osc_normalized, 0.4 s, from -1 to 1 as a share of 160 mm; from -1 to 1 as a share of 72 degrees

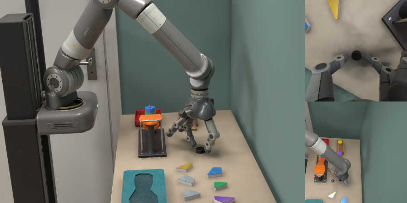R 549 -191 34, 0 0 -100, -66 75 0, 44, tips 0 -35 176, 30 124 157, 0 32 178, -30 125 157. Camera 374 -1842 755, 1 95 -32, 100 -2 -4

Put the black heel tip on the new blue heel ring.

[0.001, -0.005, -0.039, 0.000, 0.000, 0.000, 0.42, 0.000, 0.000, 0.000, 0.000, 0.000, 0.000, 0.000, 0.000, 0.000, 0.000, 0.000, 0.000]
